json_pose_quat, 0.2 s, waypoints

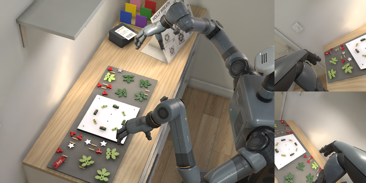R 519 -302 348, 1 0 -100, 100 0 1, 96, tips 17 -13 122, 29 106 124, 6 107 125, -18 107 121. L 576 176 280, 1 0 -100, -100 0 -1, 96, tips 17 13 122, 29 -106 123, 6 -107 125, -18 -107 121. Base. Camera 636 1047 1486, -4 -68 -73, -100 -2 7
{"right": {"position": [0.519, -0.302, 0.348], "rotation": [0.003, 0.707, 0.707, 0.001], "gripper": 0.096, "thumb": [0.017, -0.013, 0.122], "index": [0.029, 0.106, 0.124], "middle": [0.006, 0.107, 0.125], "ring": [-0.018, 0.107, 0.121]}, "left": {"position": [0.576, 0.176, 0.280], "rotation": [0.001, -0.707, 0.707, -0.003], "gripper": 0.096, "thumb": [0.017, 0.013, 0.122], "index": [0.029, -0.106, 0.123], "middle": [0.006, -0.107, 0.125], "ring": [-0.018, -0.107, 0.121]}, "base": [0.000, 0.000, 0.000]}

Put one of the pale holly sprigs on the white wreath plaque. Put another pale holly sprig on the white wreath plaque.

{"right": {"position": [0.524, -0.305, 0.345], "rotation": [0.000, 0.707, 0.707, 0.000]}, "left": {"position": [0.581, 0.172, 0.277], "rotation": [0.000, -0.707, 0.707, 0.000]}, "base": [0.037, -0.001, -0.075]}
